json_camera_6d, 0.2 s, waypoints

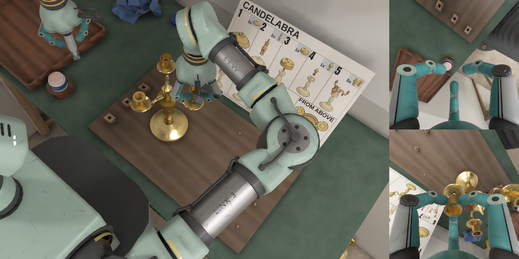R -1 -88 915, -4 47 88, -89 -41 18, 21, tips 0 -21 132, 17 8 132, -15 7 131. L -312 -212 941, -3 47 88, 41 81 -42, 35, tips 0 25 132, 22 -12 132, -22 -12 132. Base. Camera 1011, 3 -47 -88
{"right": {"position": [-0.001, -0.088, 0.915], "rotation": [-0.446, 0.783, -0.433, -0.894, -0.409, 0.180], "gripper": 0.021, "thumb": [0.000, -0.021, 0.132], "index": [0.017, 0.008, 0.132], "middle": [-0.015, 0.007, 0.131]}, "left": {"position": [-0.312, -0.212, 0.941], "rotation": [0.910, -0.353, 0.220, 0.415, 0.807, -0.420], "gripper": 0.035, "thumb": [0.000, 0.025, 0.132], "index": [0.022, -0.012, 0.132], "middle": [-0.022, -0.012, 0.132]}, "base": [0.000, 0.000, 0.000]}

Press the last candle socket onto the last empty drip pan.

{"right": {"position": [-0.003, -0.084, 0.930], "rotation": [-0.445, 0.780, -0.439, -0.892, -0.426, 0.148], "gripper": 0.006, "thumb": [0.000, -0.013, 0.127], "index": [0.005, -0.001, 0.123], "middle": [-0.005, 0.001, 0.125]}, "left": {"position": [-0.312, -0.212, 0.941], "rotation": [0.910, -0.353, 0.220, 0.414, 0.808, -0.420], "gripper": 0.034, "thumb": [0.000, 0.026, 0.132], "index": [0.022, -0.012, 0.132], "middle": [-0.022, -0.013, 0.132]}, "base": [0.000, 0.000, 0.000]}
